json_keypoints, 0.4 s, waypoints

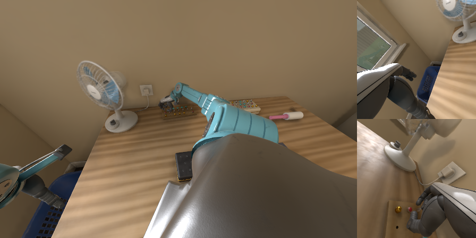R 464 -672 33, 6 0 -100, 100 -2 6, 10, tips 18 29 107, 17 65 108, 7 44 74. L 471 -43 225, 0 0 -100, -100 0 0, 96, tips 15 12 123, 21 -106 124, 4 -106 125. Base. Head -68 42. Camera 123 -77 561, 28 -69 -67, -93 -38 0
{"right": {"points": [456.7, -671.7, 152.7, 449.2, -671.6, 32.0, 479.0, -672.1, 33.9], "thumb": [17.5, 29.5, 106.5], "index": [17.4, 65.0, 108.2], "middle": [6.6, 43.7, 73.8]}, "left": {"points": [470.9, -42.7, 345.4, 412.6, -42.7, 225.6, 528.6, -42.6, 225.3], "thumb": [15.2, 12.0, 123.1], "index": [21.2, -105.6, 124.2], "middle": [4.1, -106.2, 125.3]}, "base": [0.0, 0.0, 0.000], "head": [-1.182, 0.730]}

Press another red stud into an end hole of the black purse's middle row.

{"right": {"points": [459.7, -666.3, 131.4, 451.8, -666.2, 10.7, 482.1, -666.6, 12.5], "index": [17.1, 64.9, 108.2], "middle": [6.6, 43.8, 73.5]}, "left": {"points": [471.3, -42.7, 345.3, 412.7, -42.7, 225.6, 528.7, -42.6, 225.0]}, "base": [0.0, 0.3, 0.000], "head": [-1.180, 0.731]}
